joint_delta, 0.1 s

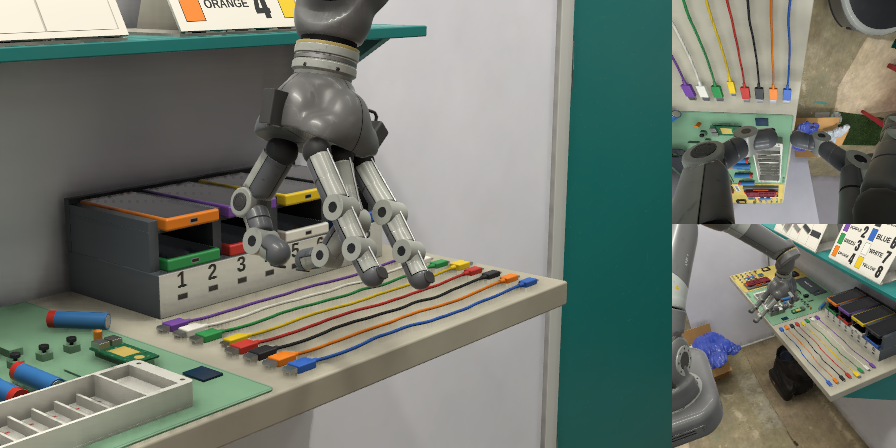R joints -61 41 -33 96 -116 -59 16, 514 424 101, -4 28 -96, -100 -6 2, 14, tips 0 -20 158, 30 125 157, 0 17 160, -30 122 159. Torso joints 780. Camera -204 1060 352, 70 -68 -22, -70 -72 -1

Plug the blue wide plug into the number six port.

R490503491493485487526501t500500499m500500500r500504496
